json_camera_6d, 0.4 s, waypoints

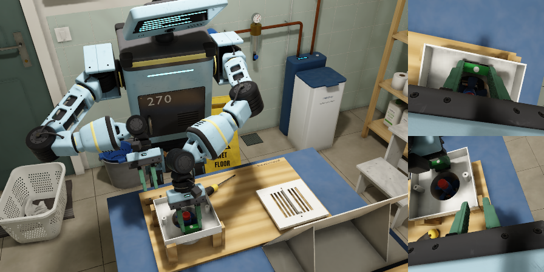R -177 168 1194, 23 96 -14, -95 20 -22, 25. L -40 276 1112, 15 97 20, -96 19 -22, 43. Base. Camera 988, -3 -81 -59
{"right": {"position": [-0.177, 0.168, 1.194], "rotation": [0.185, -0.182, -0.966, -0.954, 0.201, -0.221], "gripper": 0.025}, "left": {"position": [-0.040, 0.276, 1.112], "rotation": [0.248, 0.163, -0.955, -0.957, 0.192, -0.216], "gripper": 0.043}, "base": [0.000, 0.000, 0.000]}

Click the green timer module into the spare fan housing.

{"right": {"position": [-0.177, 0.169, 1.194], "rotation": [0.185, -0.180, -0.966, -0.954, 0.201, -0.221], "gripper": 0.025}, "left": {"position": [-0.040, 0.286, 1.120], "rotation": [0.247, 0.170, -0.954, -0.958, 0.190, -0.214], "gripper": 0.033}, "base": [0.000, -0.001, 0.000]}
